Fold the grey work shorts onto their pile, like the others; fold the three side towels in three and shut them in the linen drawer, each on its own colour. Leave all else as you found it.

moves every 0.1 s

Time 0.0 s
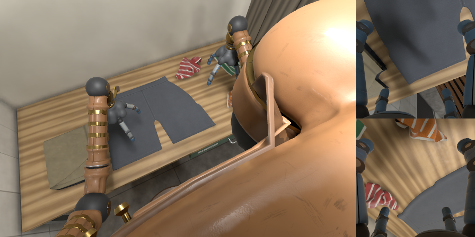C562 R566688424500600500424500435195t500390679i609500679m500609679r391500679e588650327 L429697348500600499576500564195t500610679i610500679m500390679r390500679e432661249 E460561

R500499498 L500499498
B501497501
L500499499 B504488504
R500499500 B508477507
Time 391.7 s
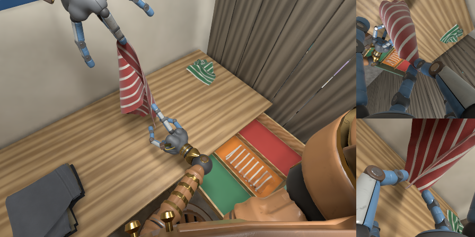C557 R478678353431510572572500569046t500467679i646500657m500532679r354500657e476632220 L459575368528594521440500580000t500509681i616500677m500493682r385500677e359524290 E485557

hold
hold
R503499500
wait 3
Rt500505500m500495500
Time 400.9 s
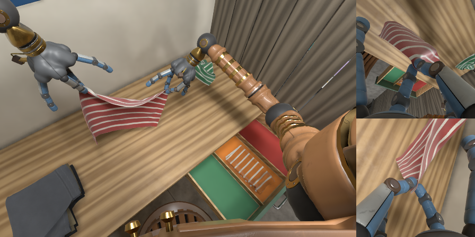C557 R489664399441578481463495593000t500490680i616500677m499509680r385500677e598634333 L416617355518598513440500580000t500509681i616500677m500493682r385500677e338545264 E485557

R499487513505495490500e493470529 L488521496499500501500
R499486513505495490500e490471527 L488521497499500502500
R498486513505496491500e487471525 L489522497
R496487512505496490500e485472524 L491523497500500502500
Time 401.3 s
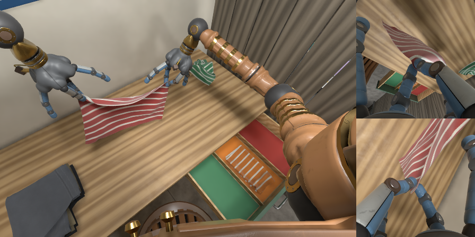C557 R489659405455588483455495589000t500490680i616500677m499509680r385500677e595621344 L410628354516598512440500580000t500509681i616500677m500493682r385500677e336551262 E485557

R495487511505496490500e483472523 L491521497499500502500
R495489511505495490500 L491519497
R495489510505495490500 L492518498500500501500
R495488509505496490500 L493518499499499502500e501507505
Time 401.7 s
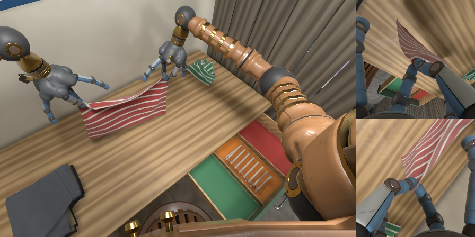C557 R487654410470595486448496585000t500490680i616500677m499509680r385500677e588609353 L406637353515598510440500580000t500509681i616500677m500493682r385500677e336555261 E485557

R496488510505496490500 L494517500e502505506
R496489510505496490500 L494517501500500502500
R495490509505496490500 L494516501
R494490508505496491500 L494515501499500501500
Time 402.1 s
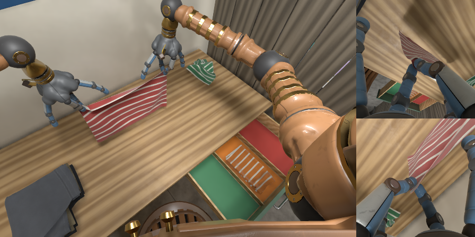C558 R485649415486599492442498582000t500490680i616500677m499509680r385500677e580599359 L403644354513599509440500580000t500509681i616500677m500493682r385500677e336557262 E485557

R495493505504496492500 L495513500499500501500
R498494503503497495500 L497508500
R501496501501499497500 L500503499500500501500
L502500498
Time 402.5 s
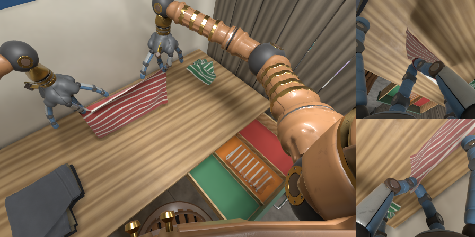C557 R484647417494600495440500580000t500490680i616500677m499509680r385500677e575594362 L402648354512599508440500580000t500509681i616500677m500493682r385500677e336560262 E485557

hold
R501500499
hold
hold
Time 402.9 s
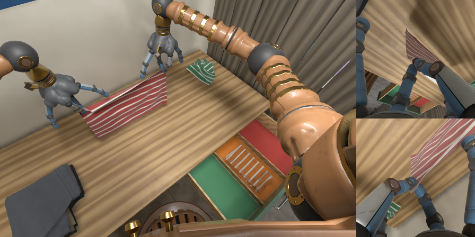C557 R484648417493600495440500580000t500490680i616500677m499509680r385500677e574594362 L401648354512599508440500580000t500509681i616500677m500493682r385500677e336560262 E485557

L502499500
hold
R501500499
hold
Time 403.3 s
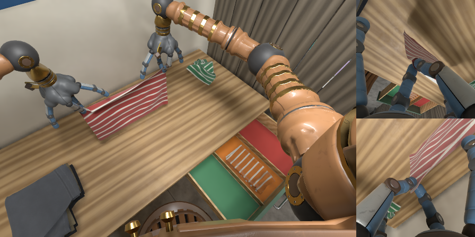C557 R484648417493600495440500580000t500490680i616500677m499509680r385500677e574594362 L402648354511599508440500580000t500509681i616500677m500493682r385500677e336560263 E485557

hold
hold
hold
hold
